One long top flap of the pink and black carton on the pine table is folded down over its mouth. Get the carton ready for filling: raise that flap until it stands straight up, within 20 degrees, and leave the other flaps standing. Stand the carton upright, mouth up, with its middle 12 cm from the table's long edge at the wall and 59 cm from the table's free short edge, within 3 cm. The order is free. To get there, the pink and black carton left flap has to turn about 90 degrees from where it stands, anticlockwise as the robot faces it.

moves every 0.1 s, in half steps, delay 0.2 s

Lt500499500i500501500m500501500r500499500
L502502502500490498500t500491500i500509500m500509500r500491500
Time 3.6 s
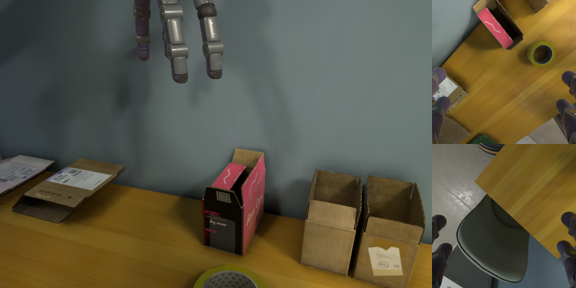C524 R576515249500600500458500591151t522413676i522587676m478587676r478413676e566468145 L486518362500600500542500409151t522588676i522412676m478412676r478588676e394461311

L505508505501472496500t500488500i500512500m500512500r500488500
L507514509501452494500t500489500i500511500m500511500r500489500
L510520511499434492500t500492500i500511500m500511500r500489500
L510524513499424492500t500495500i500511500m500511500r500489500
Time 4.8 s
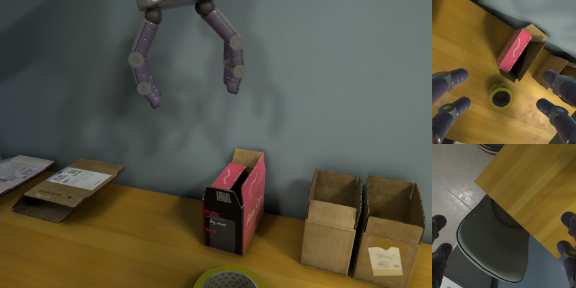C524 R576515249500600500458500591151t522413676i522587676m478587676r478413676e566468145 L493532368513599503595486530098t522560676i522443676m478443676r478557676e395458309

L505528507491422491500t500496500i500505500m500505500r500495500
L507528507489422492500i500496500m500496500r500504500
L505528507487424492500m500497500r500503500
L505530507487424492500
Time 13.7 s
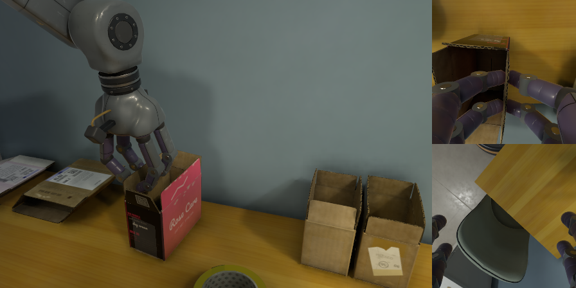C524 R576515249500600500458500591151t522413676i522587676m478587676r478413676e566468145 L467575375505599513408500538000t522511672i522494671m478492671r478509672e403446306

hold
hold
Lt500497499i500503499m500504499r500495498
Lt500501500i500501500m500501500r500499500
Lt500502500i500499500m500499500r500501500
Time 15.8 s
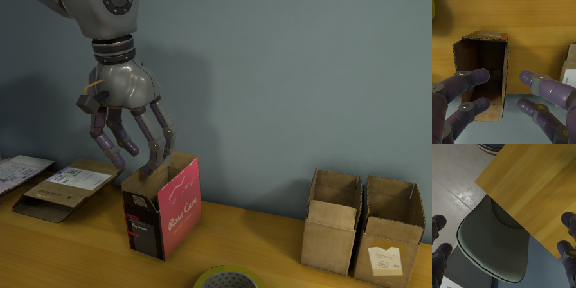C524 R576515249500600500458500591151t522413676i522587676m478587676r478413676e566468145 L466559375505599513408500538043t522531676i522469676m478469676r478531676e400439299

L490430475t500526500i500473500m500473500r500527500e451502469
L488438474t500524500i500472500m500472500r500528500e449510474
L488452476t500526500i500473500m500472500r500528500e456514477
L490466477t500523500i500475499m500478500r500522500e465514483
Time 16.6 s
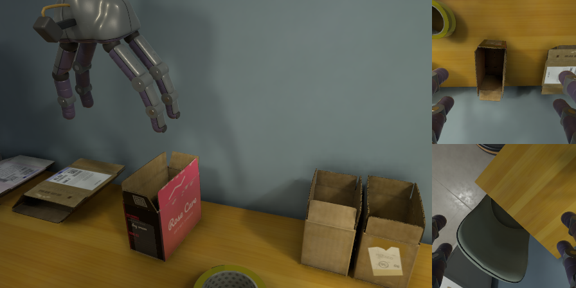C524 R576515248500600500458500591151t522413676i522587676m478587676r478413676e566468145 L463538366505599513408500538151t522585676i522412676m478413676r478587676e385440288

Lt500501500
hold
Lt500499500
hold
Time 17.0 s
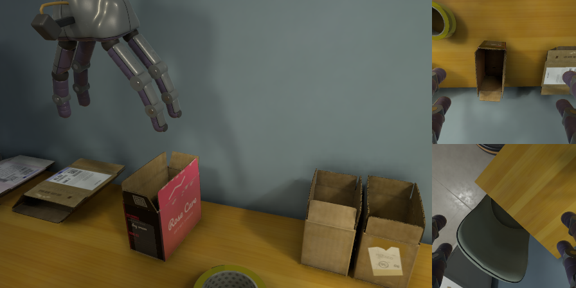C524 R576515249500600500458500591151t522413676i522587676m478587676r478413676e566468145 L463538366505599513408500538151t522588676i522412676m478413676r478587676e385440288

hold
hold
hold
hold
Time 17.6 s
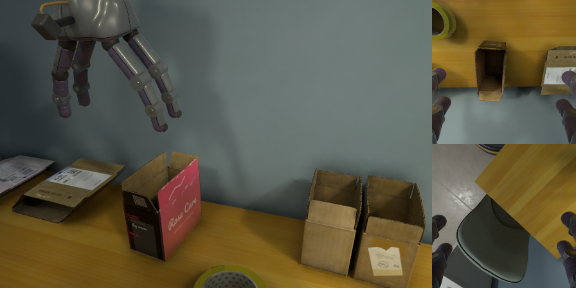C524 R576515249500600500458500591151t522413676i522587676m478587676r478413676e566468145 L463538366505599513408500538151t522588676i522412676m478413676r478587676e385440288

done
